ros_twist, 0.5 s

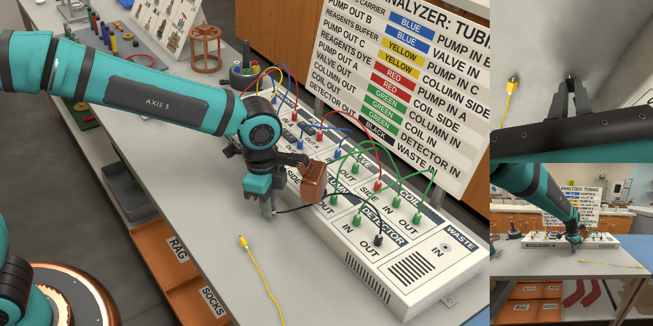R 597 -327 23, 7 -14 -99, 89 45 0, 12. Camera 105 -848 769, 48 59 -65, 78 -63 0

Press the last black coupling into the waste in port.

twist: {linear: {x: -0.022, y: -0.013, z: 0.052}, angular: {x: -0.05, y: -0.04, z: 0.13}}
gripper: {position: 0.000}
